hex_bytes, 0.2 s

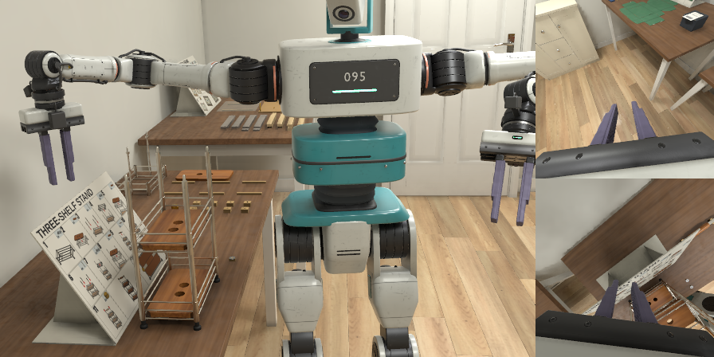R -494 405 1317, 1 100 0, 79 0 62, 30. L 428 426 1030, -28 77 -58, -90 0 44, 32. Base. Camera 729, -1 31 95, 100 4 0

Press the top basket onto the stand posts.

800800800800800800C49800800800800800800BF3522800805
